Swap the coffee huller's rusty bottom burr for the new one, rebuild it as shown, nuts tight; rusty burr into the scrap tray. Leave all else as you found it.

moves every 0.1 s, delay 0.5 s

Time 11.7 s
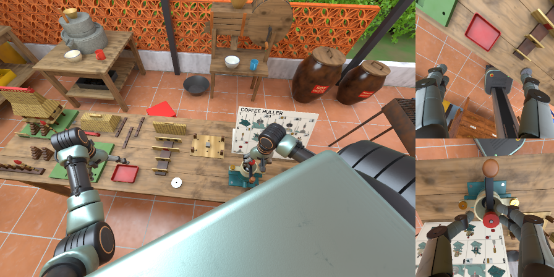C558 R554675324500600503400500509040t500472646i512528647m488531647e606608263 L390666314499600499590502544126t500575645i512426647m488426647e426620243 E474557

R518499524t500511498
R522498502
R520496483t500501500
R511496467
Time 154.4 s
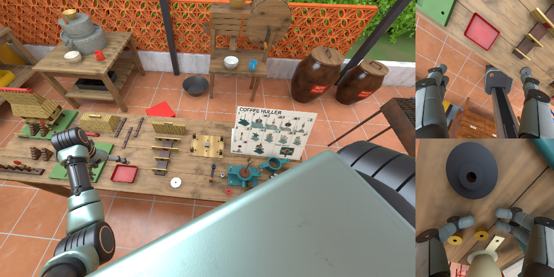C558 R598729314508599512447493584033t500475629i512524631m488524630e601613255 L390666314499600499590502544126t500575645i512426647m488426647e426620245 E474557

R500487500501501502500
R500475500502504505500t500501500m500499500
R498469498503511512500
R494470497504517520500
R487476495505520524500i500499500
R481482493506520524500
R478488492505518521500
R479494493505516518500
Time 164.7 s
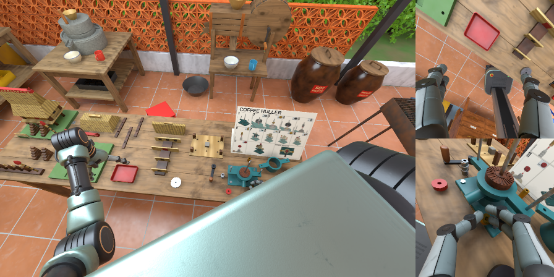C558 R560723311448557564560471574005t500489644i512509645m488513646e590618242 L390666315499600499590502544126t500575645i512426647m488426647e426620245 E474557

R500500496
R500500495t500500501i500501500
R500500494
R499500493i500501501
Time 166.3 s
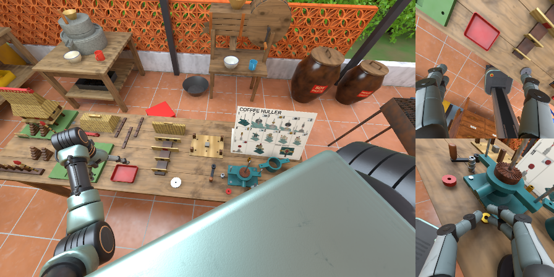C558 R560724305448557564560471574008t500487645i512512646m488512646e588618239 L390666315499600499590502544126t500575645i512426647m488426647e426620245 E474557

R498497501
R495496502
R494498502
R494499502
R496501502
R499503500
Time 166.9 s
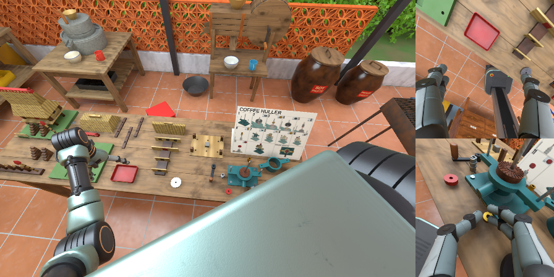C558 R559725304448557564560471574008t500487645i512512646m488512646e588618239 L390666315499600499590502544126t500575645i512426647m488426647e426620245 E474557

R500503499
R499502499
R499501498
R499500496
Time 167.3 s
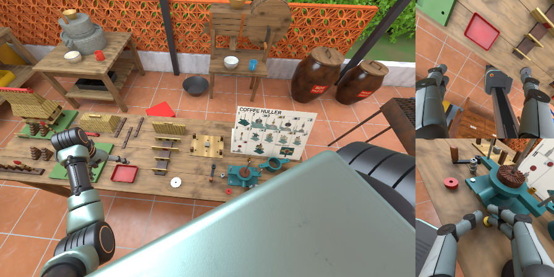C558 R557724306448557564560471574008t500487645i512512646m488512646e588618238 L390666315499600499590502544126t500575645i512426647m488426647e426620245 E474557

R499500494
R500500491m500498500
R500499488
R499498487
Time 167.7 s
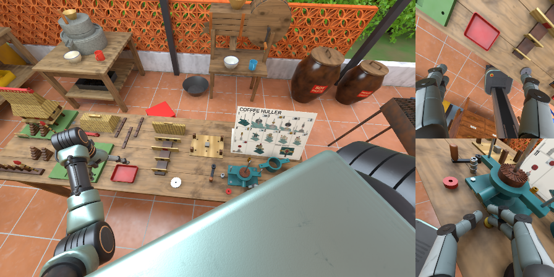C558 R557725306448556564560471574008t500487645i512512646m488512646e586619239 L390666314499600499590502544126t500575645i512426647m488426647e426620245 E474557

R499498488
R500499489
R500500492
R499500494
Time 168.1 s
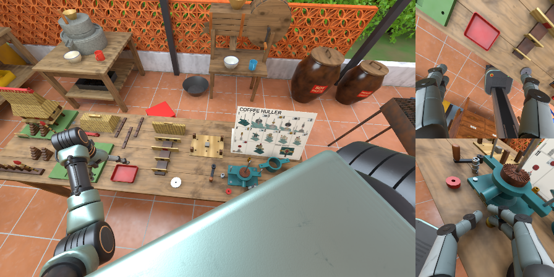C558 R556725304448557564560471574008t500487645i512512646m488513647e586619238 L390666315499600499590502544126t500575645i512426647m488426647e426620245 E474557

R499499496
R500498498
R500495499
R500491500t500496500i500504500m500504500
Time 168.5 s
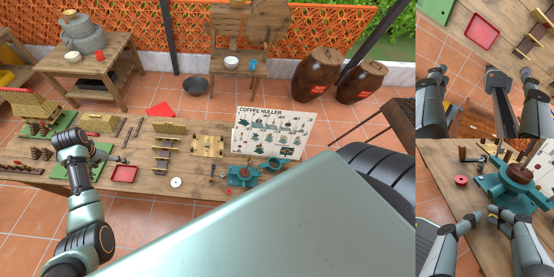C558 R556725299448557564560471574008t500487645i512512646m488512647e586618235 L390666315499600499590502544126t500575645i512426647m488426647e426620245 E474557

R500489500t500494500i500506500m500506500
R499489500
R499493500
hold
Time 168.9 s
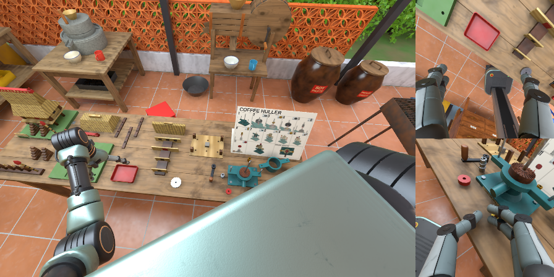C558 R556725298448557564560471574008t500487645i512512646m488512647e586617234 L390666315499600499590502544126t500575645i512426647m488426647e426620245 E474557

R500499499t500499500
hold
hold
hold
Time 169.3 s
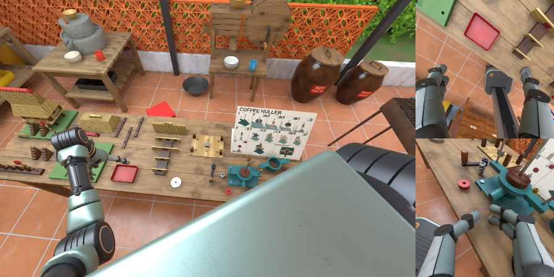C558 R555721298448557564560471574017t500482646i512517646m488516647e589615232 L390666315499600499590502544126t500575645i512426647m488426647e426620245 E474557

R500502506
R499505513
R500506516
R501506515
R502506510
R501506503
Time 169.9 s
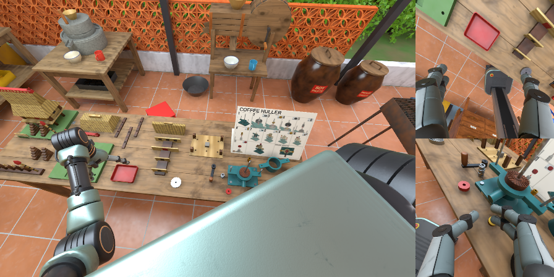C558 R555721298448557564560471574020t500481646i512518646m488518647e589614231 L390666315499600499590502544126t500575645i512426647m488426647e426620245 E474557

R500505499
R500504497
R499503496
R499503495
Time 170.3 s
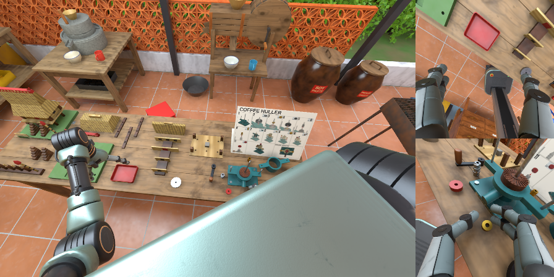C558 R555723304448556564560471574020t500481646i512518646m488518647e587618237 L390666315499600499590502544126t500575645i512426647m488426647e426620245 E474557

R499502494
R500501493
R500500493
R500500494
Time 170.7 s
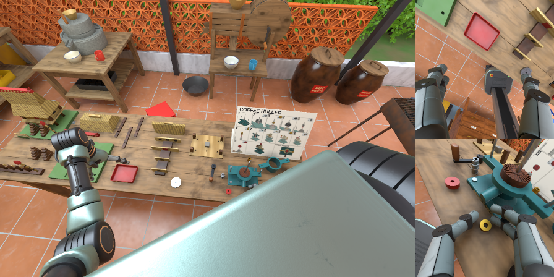C558 R556726305448557564560471574020t500481646i512518646m488518647e586619239 L390666314499600499590502544126t500575645i512426647m488426647e426620245 E474557

R501499496
R501498499
R500494502
R500490503
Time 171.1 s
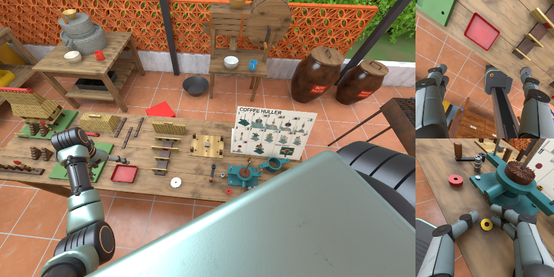C558 R555727303448557564560471574020t500481646i512518646m488518647e585620239 L390666314499600499590502544126t500575645i512426647m488426647e426620245 E474557

R500486502
R500485502
R500490501
R500496500
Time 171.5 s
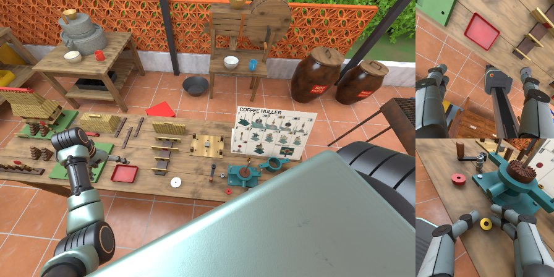C558 R555727302448557564560471574020t500481645i512518646m488518647e585619238 L390666315499600499590502544126t500575645i512426647m488426647e426620245 E474557

hold
hold
hold
hold
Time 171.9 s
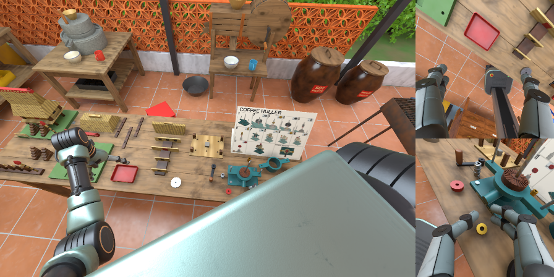C558 R555722303448557564560471574020t500481645i512518646m488518647e589616235 L390666314499600499590502544126t500575645i512426647m488426647e426620245 E474557

hold
R501500499
hold
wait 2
R495489498499497495500
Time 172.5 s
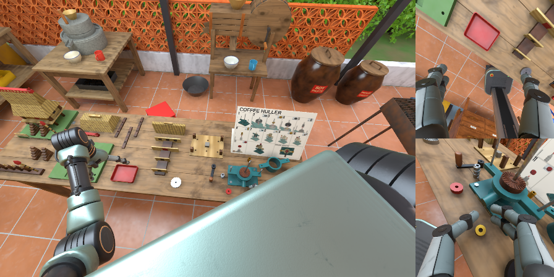C558 R555721303448557564560471574020t500481645i512518646m488518647e589616234 L390666315499600499590502544126t500575645i512426647m488426647e426620245 E474557

R490479496499493490500t500496500i500504500m500504500
R491481496499493491500t500487500i500512500m500513500
R493489498499496494500t500480500i500520500m500521500
R494492500499497495500t500482500i500519500m500519500
R495493500499496495500t500488500
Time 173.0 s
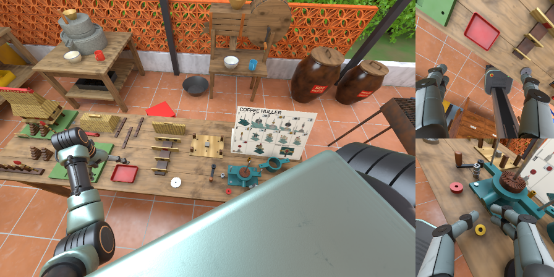C558 R555721303448557564560471574020t500481645i512518646m488518647e589616235 L390666315499600499590502544126t500575645i512426647m488426647e426620245 E474557

R496493500500496495500
R495493499500497495500
R495493499499497495500
R495493499499496495500
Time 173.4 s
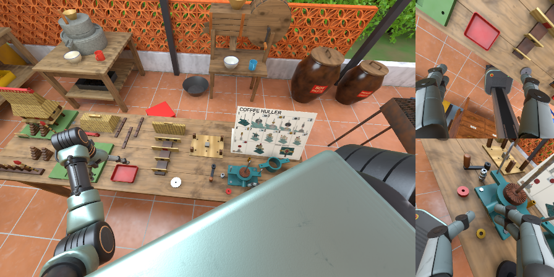C558 R552715302450564559550466580041t500470646i512528646m488528647e594610229 L390666315499600499590502544126t500575645i512426647m488426647e426620245 E474557

R495493499499496495500
R495493499499496496500
R495492500500497496500
R494492500500497495500
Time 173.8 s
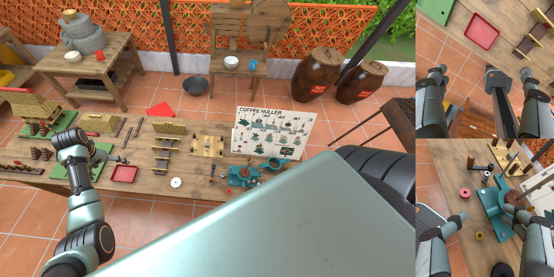C558 R550712302453568555543463582064t500459646i512540646m488540647e596608227 L390666314499600499590502544126t500575645i512426647m488426647e426620245 E474557

R495492501499496495500
R496492501499496495500
R495492501500496495500
R495492501500497495500
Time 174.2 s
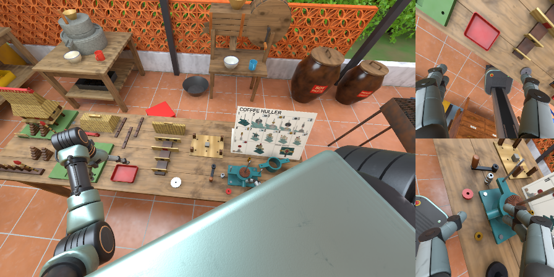C558 R548709303455573552535461585065t500459646i512540646m488540647e597606227 L390666315499600499590502544126t500575645i512426647m488426647e426620245 E474557

R496492501499497494500
R496493501499496494500
R496493501500496495500
R495492501500497495500
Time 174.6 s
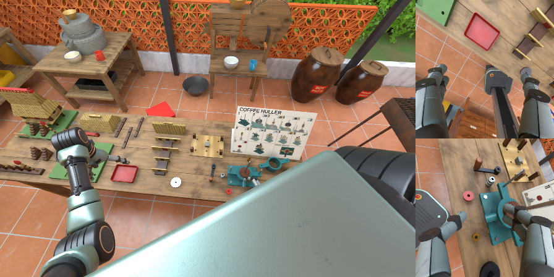C558 R546706303457576549528460587065t500459646i512540646m488540647e598605226 L390666315499600499590502544126t500575645i512426647m488426647e426620245 E474557

R495492501499497494500
R491485507498492488500
R485476516497485480500
R488476526496482474500
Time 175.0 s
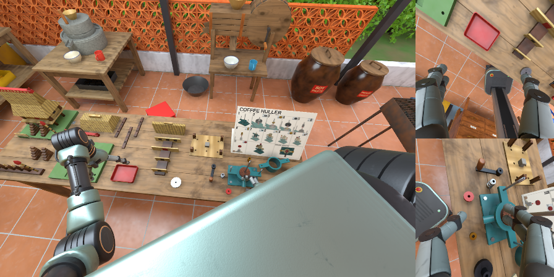C558 R544703304461580546520459589065t500459646i512540646m488540647e598605226 L390666315499600499590502544126t500575645i512426647m488426647e426620245 E474557

R496484534496482473500
R506498535496481472500
R516515529496481472500
R520522521496483475500
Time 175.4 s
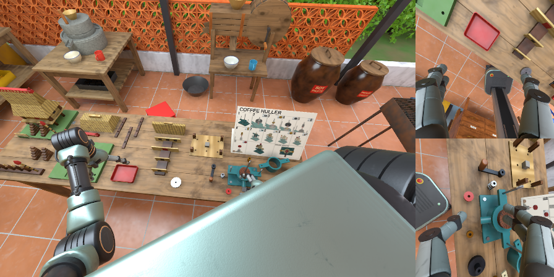C558 R542699306468585542508458591065t500459646i512540646m488540647e597606226 L390666315499600499590502544126t500575645i512426647m488426647e426620245 E474557

R520522515497485478500
R516518509498488482500
R510513504498492488500
R506507502499495493500
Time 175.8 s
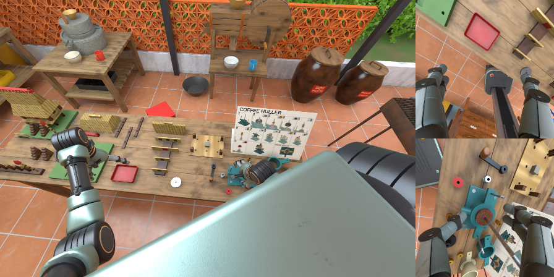C558 R542692319494595531468468589065t500458646i512540646m488540647e586619236 L390666315499600499590502544126t500575645i512426647m488426647e426620245 E474557

R503503501500497496500
R501501500500499498500
hold
hold
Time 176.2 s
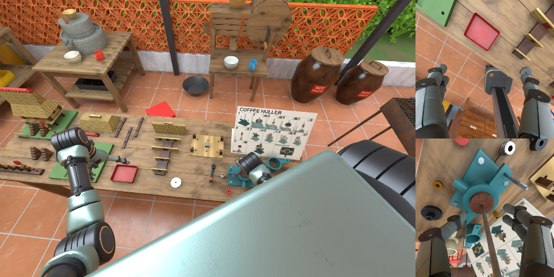C558 R550701327519594528441488580065t500458646i512540646m488540647e574625244 L390666314499600499590502544126t500575645i512426647m488426647e426620244 E474557

R499507499
R498515499
R498514499
R500509499
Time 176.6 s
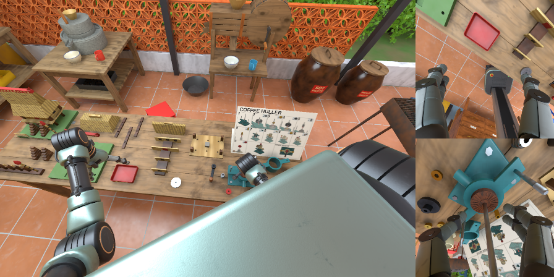C558 R552703328524593528436494576065t500458646i512540646m488540647e572626245 L391666314499600499590502544126t500575645i512426647m488426647e426620244 E474557

R500506500
R501504500
hold
hold
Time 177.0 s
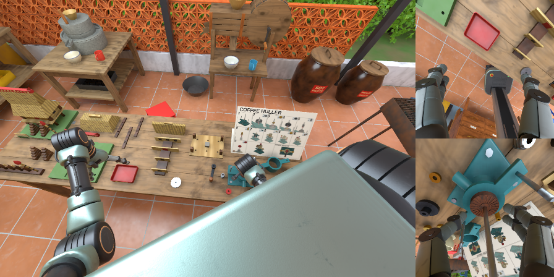C558 R551707328524593528436493577065t500458646i512540646m488540647e570627246 L390666314499600499590502544126t500575645i512426647m488426647e426620245 E474557

Rt500504500i500496501m500496500
Rt500512500i500488501m500488500
Rt500512500i500488500
Rt500506499i500496499m500497499
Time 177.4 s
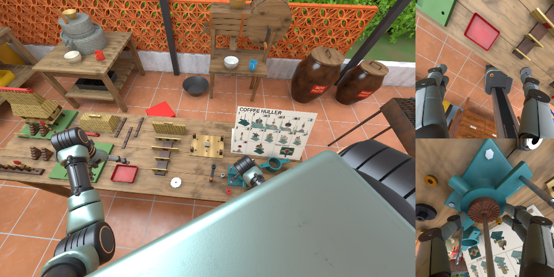C558 R551710328524593528436494577065t500458646i512540646m488540647e569627246 L390666314499600499590502544126t500575645i512426647m488426647e426620245 E474557

Rt500521495i500487497m500490497
Rt500534488i500477493m500479493
Rt500539485i500472492m500475492
Ri500473492
Rm500480495
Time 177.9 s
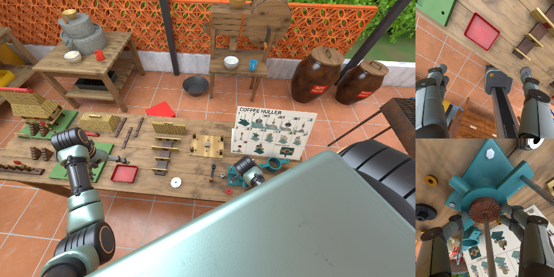C558 R552710328524593528436493577055t500461646i512535647m488532647e569627247 L390666314499600499590502544126t500575645i512426647m488426647e426620245 E474557

hold
hold
R498493501t500538486
R498484502
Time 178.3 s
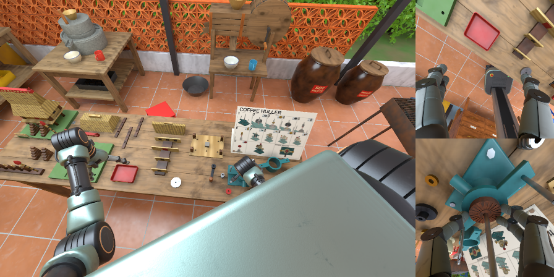C558 R552710328524593528436493577052t500462646i512534646m488528644e569627247 L390666314499600499590502544126t500575645i512426647m488426647e426620245 E474557

R498472501t500536484i500468490m500475492
R498462501t500536485
R498456500
R498452500
R497451500
R497452500
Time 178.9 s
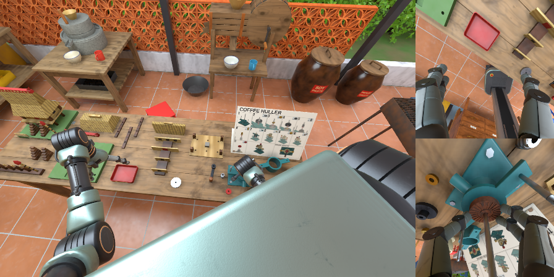C558 R551708328524593528436494577046t500468645i512534646m488527645e569627246 L390666314499600499590502544126t500575645i512426647m488426647e426620244 E474557

R497454500
R497460499
R497468499
R497478499
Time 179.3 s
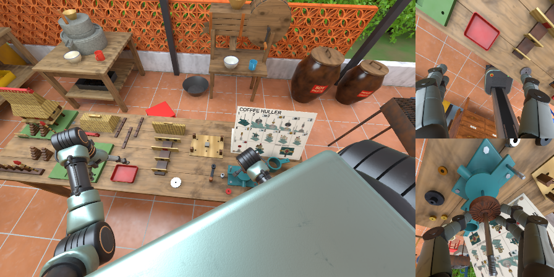C558 R551691328524593528436494577045t500468645i512534646m488527646e574625244 L390666314499600499590502544126t500575645i512426647m488426647e426620245 E474557

R497486499
R499492498
R500495498
hold
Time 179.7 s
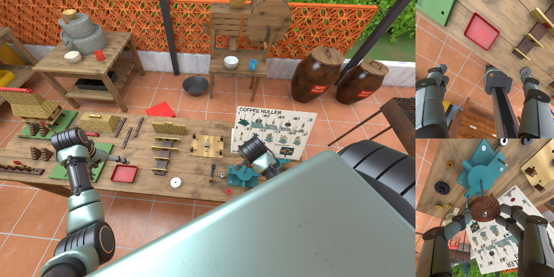C558 R551673328524593528436494577045t500468645i512534646m488527646e579624246 L390666314498600499590502544126t500575645i512426647m488426647e426620245 E474557

hold
hold
hold
B502505504
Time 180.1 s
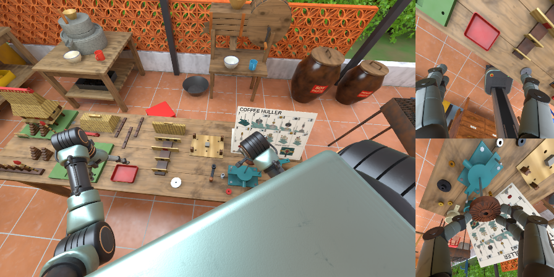C558 R551667328524593528436493577045t500469645i512534646m488527646e581624248 L391666314499600499590502544126t500575645i512426647m488426647e426620244 E474557

B507514511
B512524519
B516533526
B519541532
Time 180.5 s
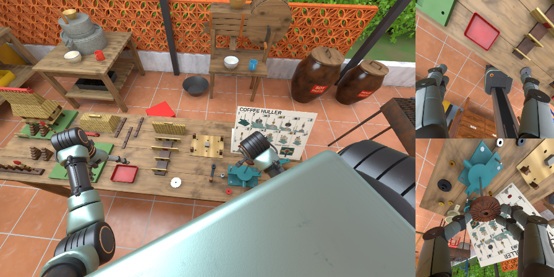C558 R551667328524593528436493577045t500469645i512534646m488527646e580624248 L390666314499600499590502544126t500575645i512426647m488426647e426620244 E474557

Rt500535486m500474490 B522548538
B525554543
B526558547
B527560549
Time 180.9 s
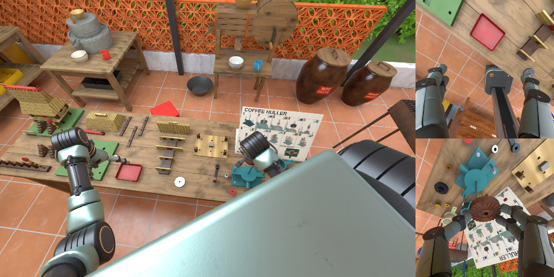C558 R549667328523593528436493577045t500469645i512534646m488527646e577624248 L389665314498600499590502544126t500575645i512426647m488426647e423620245 E474557

B527561549
B527561548
B525558546
B523553543
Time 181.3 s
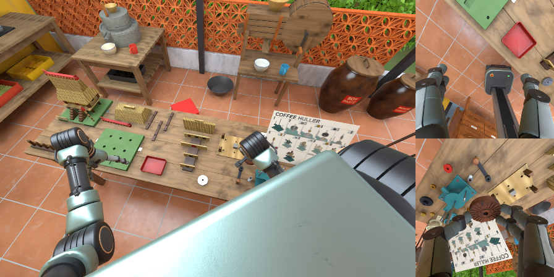C558 R550667328524593528436493577045t500469645i512534646m488527646e580624248 L390666314498600499590502544126t500575645i512426647m488426647e426620244 E474557

B522547539
B519539532
B515532526
B510523518
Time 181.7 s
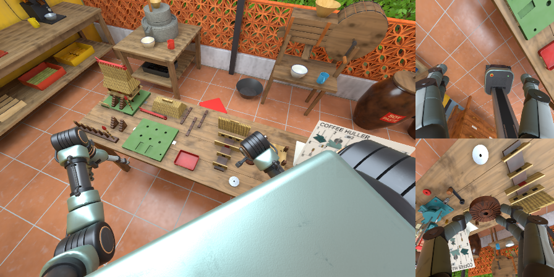C558 R551667328524593528436494577045t500469645i512534646m488527646e581624247 L391666314499600499590502544126t500575645i512426647m488426647e426620244 E474557

B506513511
hold
hold
hold
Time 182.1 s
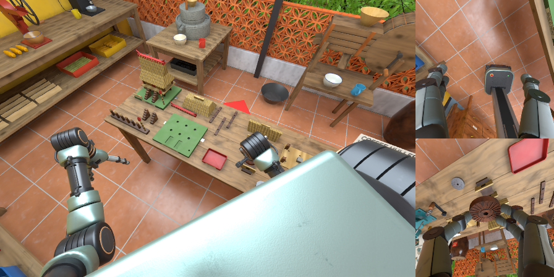C558 R551667328525593528436494577045t500469645i512534646m488527646e582624248 L391666314499600499590501544126t500575645i512426647m488426647e428620244 E474557

hold
hold
hold
Rm500473489
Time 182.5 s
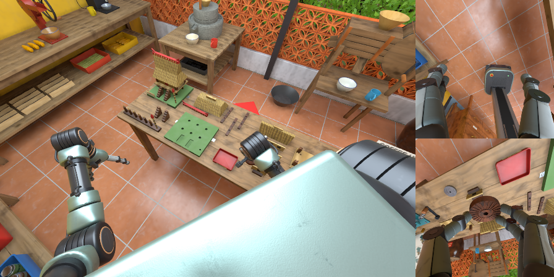C558 R552667328525593528436494577045t500469645i512534646m488527646e583624248 L391666314499600499590501544126t500575645i512426647m488426647e428620244 E474557

hold
hold
R496510505500501500500
R490521512500503500500
